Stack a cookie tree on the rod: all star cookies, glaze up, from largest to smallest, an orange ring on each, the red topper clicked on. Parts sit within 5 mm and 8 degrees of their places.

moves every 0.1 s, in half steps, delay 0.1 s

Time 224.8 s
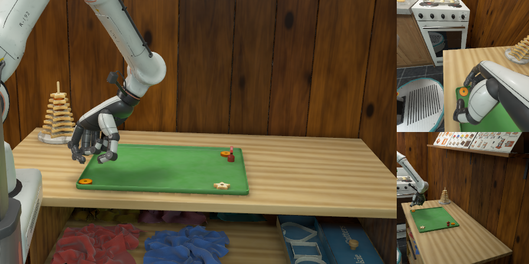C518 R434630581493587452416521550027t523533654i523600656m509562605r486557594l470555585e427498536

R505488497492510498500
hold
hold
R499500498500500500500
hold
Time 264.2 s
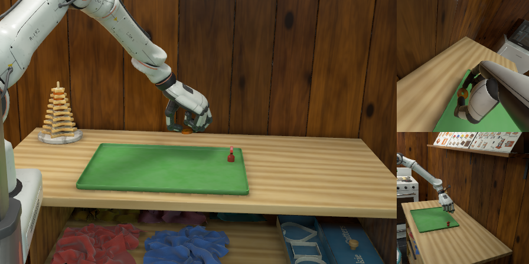C518 R493630657493597522599505513015t524540655i525590657m509563592r485560582l469558574e427513553

R422464518499462503500t501508497r500501498
R421466521499464503500
R421466521500464504500
R421466521500462504500m500501500
R421466521499462503500
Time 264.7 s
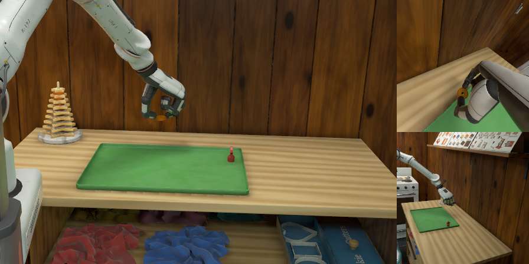C518 R472622663485597517589506546015t524541655i525590657m509563589r486561580l469559573e420505549

R421468521499462503500
R419466522499462503500
R421468521500462504500
R419468522500462504500
R419466522499460503500
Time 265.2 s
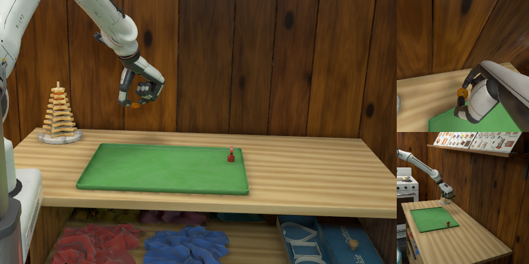C518 R450613669479597509567507574015t524541655i525590657m509564589r486561580l469559573e415501547

R418466523499462503500
R416468524499462503500
R414470525498462504500
R414470525499462506500
R410468526500462504500
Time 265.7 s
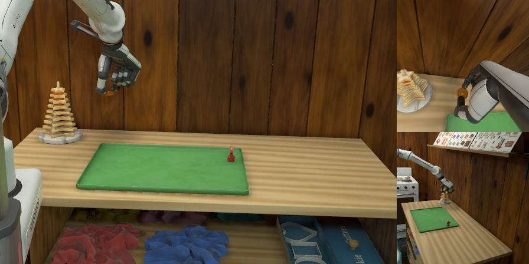C518 R428605675478597500537509592015t524541655i525590657m509564589r486561580l469559573e411502548

R407468525499462503500
R407472525499464503500
R405474526499464503500
R403478526499466503500
R413486524499474503500
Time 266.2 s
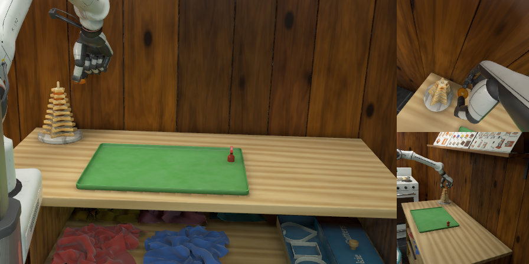C518 R404598682478597491503510599015t524541655i525590657m509564589r486561580l469559573e406507554

R429496519499484503500
R452500514
R472502508
R489500502502500503500t501506498
R496500498t501504498i500497498
